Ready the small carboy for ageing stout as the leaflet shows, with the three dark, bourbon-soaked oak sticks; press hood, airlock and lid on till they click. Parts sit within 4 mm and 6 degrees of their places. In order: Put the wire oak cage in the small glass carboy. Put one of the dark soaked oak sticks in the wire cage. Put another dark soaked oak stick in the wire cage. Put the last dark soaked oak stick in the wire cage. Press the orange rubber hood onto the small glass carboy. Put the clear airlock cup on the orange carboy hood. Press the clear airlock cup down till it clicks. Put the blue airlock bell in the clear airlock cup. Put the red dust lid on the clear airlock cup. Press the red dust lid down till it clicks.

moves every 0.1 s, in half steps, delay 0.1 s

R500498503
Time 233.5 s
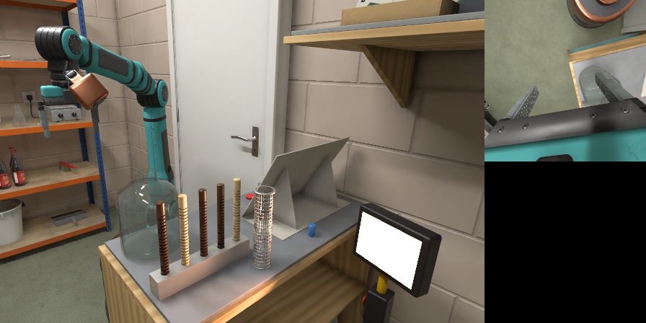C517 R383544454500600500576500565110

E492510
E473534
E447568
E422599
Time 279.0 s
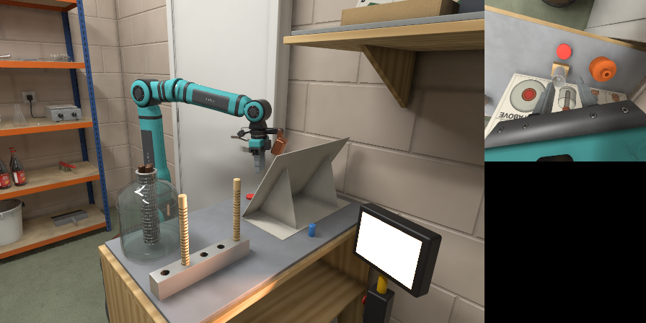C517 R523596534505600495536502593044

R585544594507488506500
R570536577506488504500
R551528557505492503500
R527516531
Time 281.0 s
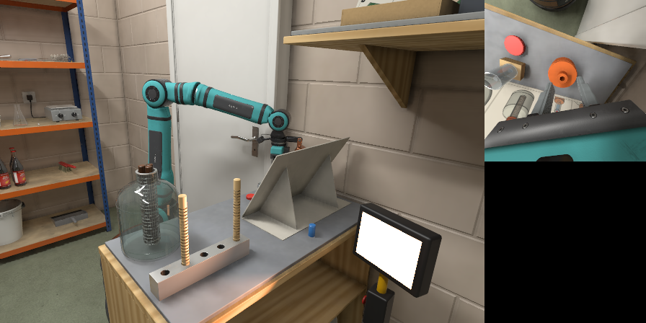C517 R539606551500600500528500596044

R489534491
R492536494
R495532497
R498528499
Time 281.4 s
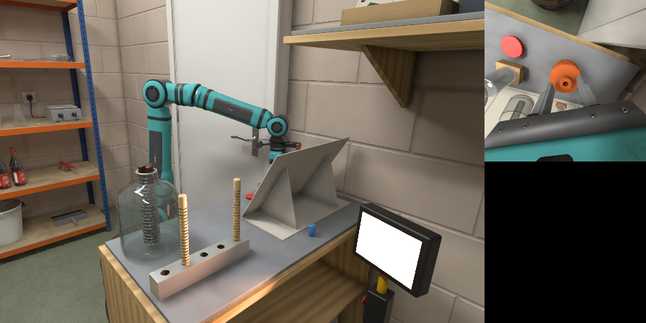C517 R538613550500600500528500596044

R498516501
hold
hold
hold
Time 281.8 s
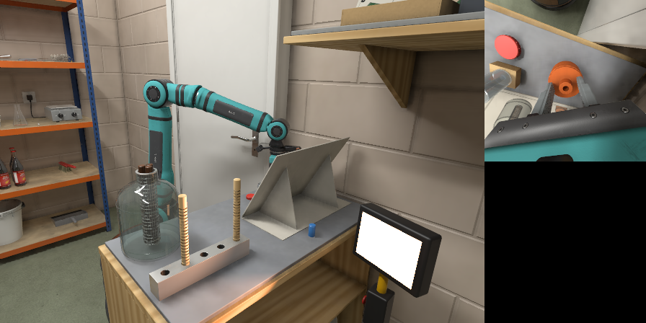C517 R538615550500600500528500596044

R498498499500500500469
hold
hold
hold
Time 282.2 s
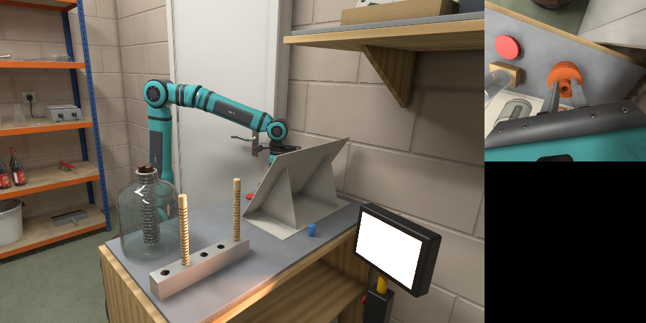C517 R538615550500600500528500596023

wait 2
R498488501
R498470501
R498458501
R500456500
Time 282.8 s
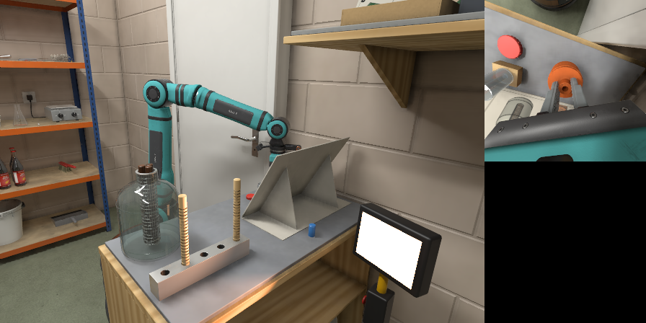C517 R538612550500600500528500596022

R499466498
R498480499
hold
hold
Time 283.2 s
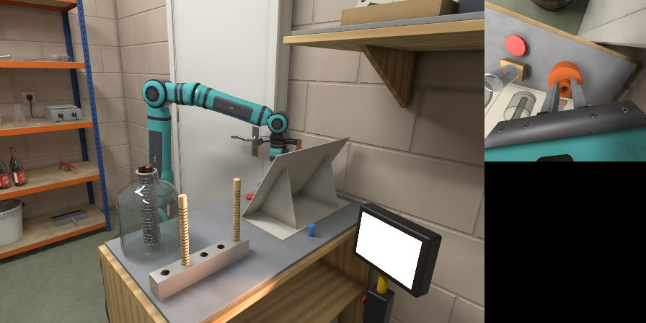C517 R538608550500600500528500596022

hold
R498472499500504500500
R492444494500510500500
R480412483500516500500
R465398469500522500500
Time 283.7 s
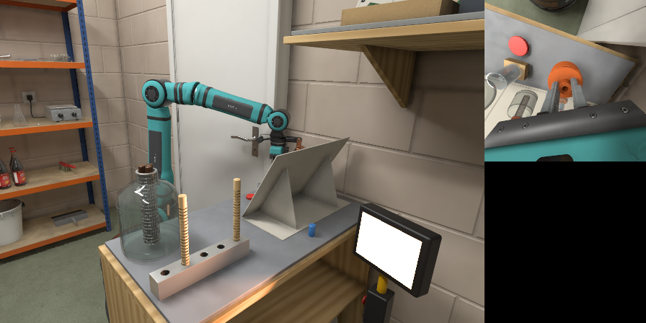C517 R538602549500600500532500595022

R447402451500524500500
R432414434500526500500
R422434421500524500500
R415446412500522500500
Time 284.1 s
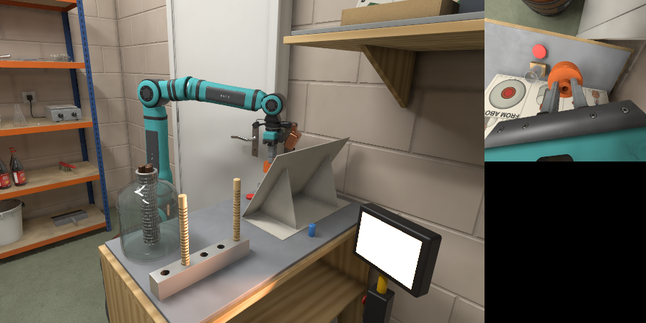C517 R529586540500600500545500589022

R413454408498522501500
R412458407498522501500
R411458409498522501500
R411456410498522501500
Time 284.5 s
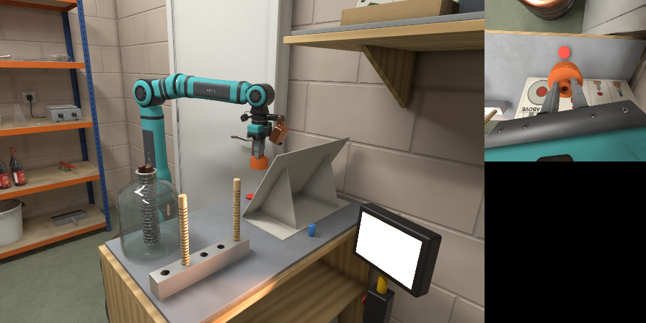C517 R514578524501600500557499582022

R410456412498522501500
R413456413498522501500
R412456412498520501500
R412454413499520501500
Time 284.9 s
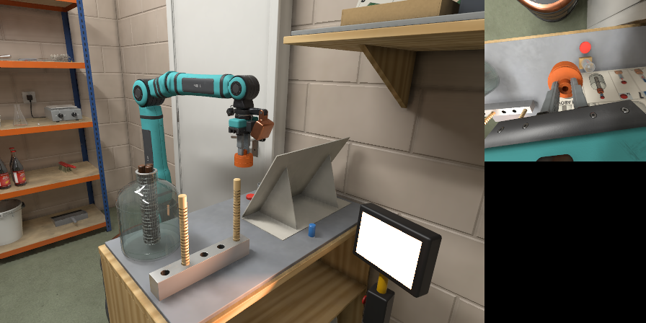C517 R500572511501600500566499575022

R409454412499522501500
R409454415499522501500
R411456414499522501500
R413458414499522502500
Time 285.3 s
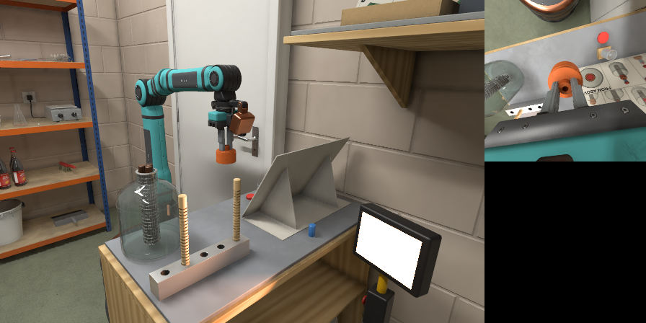C517 R485564495501600500576499566022

R414462412497522503500
R415462411498522503500
R414462410499522502500
R411462409499522502500
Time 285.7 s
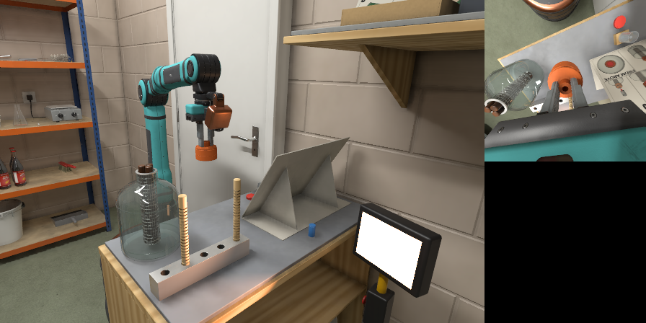C517 R468556478500600500585500553022

R411460408499522502500
R411456409499520502500
R413456410499520502500
R413460412499522502500
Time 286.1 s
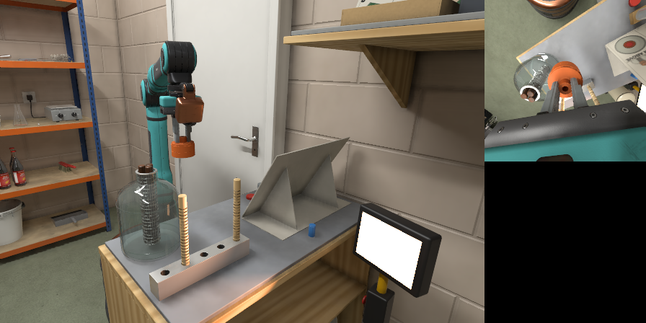C517 R453549462500600500591500542022

R413476414499526502500
R418496420499526502500
R439520438499522502500
R465534464499518502500
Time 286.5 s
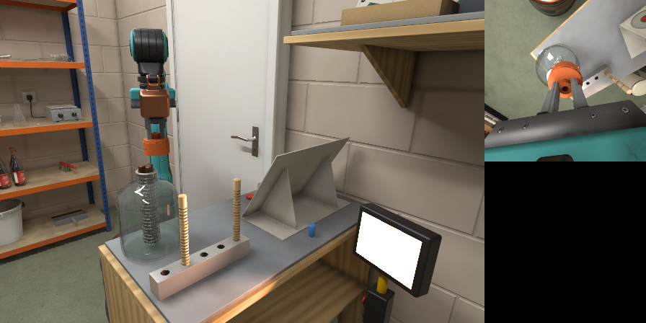C517 R438545447500600500596500528022

R487528486
hold
hold
hold
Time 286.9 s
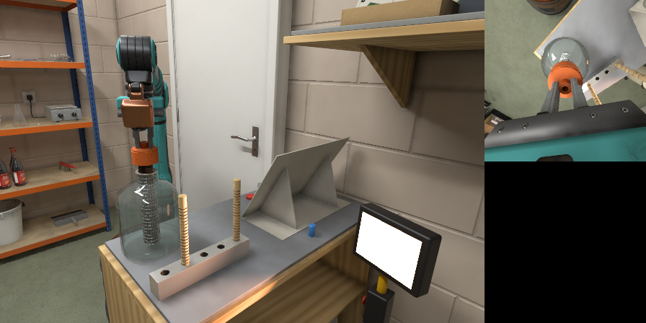C517 R435550444499600500598501522022

R500498502
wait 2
R501498504
R503498505
hold
R501496504
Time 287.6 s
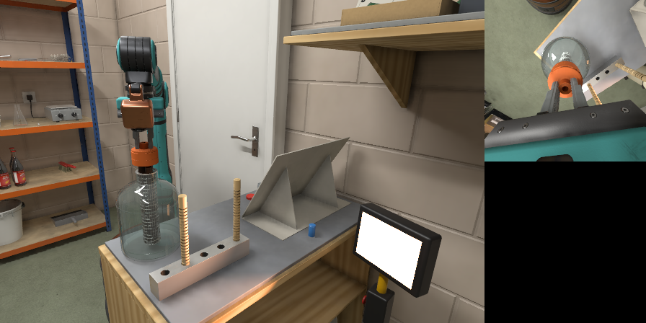C517 R436550444499600500598501522022

hold
hold
R498508502
R498520500
R498528500
